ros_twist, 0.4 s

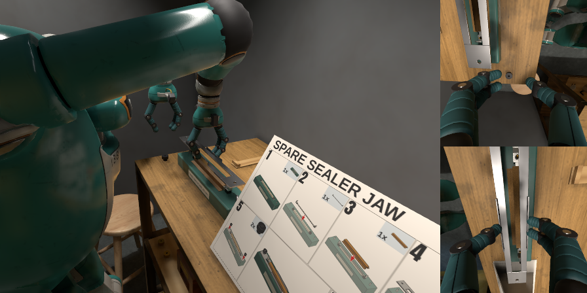R 397 87 125, 0 0 -100, 98 17 0, 41, tips 0 -29 144, 12 30 146, -12 30 146. L 296 251 156, 0 0 -100, -98 -17 -1, 40, tips 0 29 146, 12 -28 147, -12 -28 147. Base. Camera 182 -606 486, 31 85 -42, 94 -32 5

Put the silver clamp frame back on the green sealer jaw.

right_twist: {linear: {x: 0.027, y: 0.006, z: -0.050}, angular: {x: 0.00, y: 0.00, z: 0.00}}
right_gripper: {position: 0.027}
right_thumb: {thumb_x: 0.000, thumb_y: 0.000, thumb_z: 0.000}
right_index: {index_x: 0.000, index_y: 0.000, index_z: 0.000}
right_middle: {middle_x: 0.000, middle_y: 0.000, middle_z: 0.000}
left_twist: {linear: {x: 0.000, y: 0.000, z: 0.000}, angular: {x: 0.00, y: 0.00, z: 0.00}}
left_gripper: {position: 0.040}
left_thumb: {thumb_x: 0.000, thumb_y: 0.000, thumb_z: 0.000}
left_index: {index_x: 0.000, index_y: 0.000, index_z: 0.000}
left_middle: {middle_x: 0.000, middle_y: 0.000, middle_z: 0.000}
cmd_vel: {linear: {x: 0.000, y: 0.000}, angular: {z: 0.000}}
